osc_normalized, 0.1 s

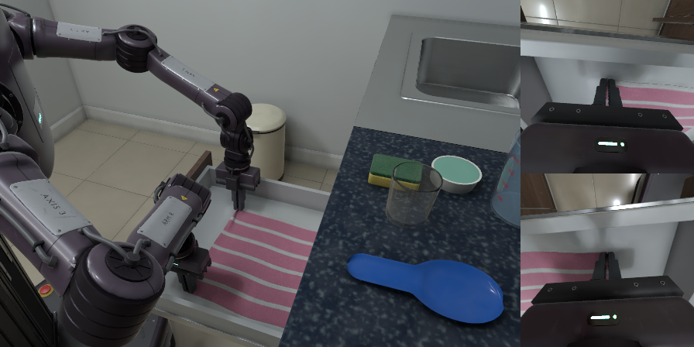R 319 -236 593, 3 -2 -100, -70 71 -4, 4. L 521 -41 594, -6 -11 -99, 71 -71 3, 4. Camera 250 -787 1348, 32 71 -63, 91 -42 -1

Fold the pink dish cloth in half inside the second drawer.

[0.000, 0.000, 0.000, 0.000, 0.000, 0.000, 1.00, -0.001, 0.002, 0.007, 0.000, 0.000, 0.000, 0.97]
